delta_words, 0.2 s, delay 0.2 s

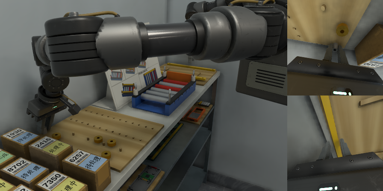R 281 368 1443, 3 100 6, -50 7 -86, 32. L -319 396 693, -35 91 21, -52 -1 -85, 17. Camera 1247, 0 38 92, 100 0 0

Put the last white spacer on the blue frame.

R right 0 L right 7 up 15 away 3 cw 2 close 8
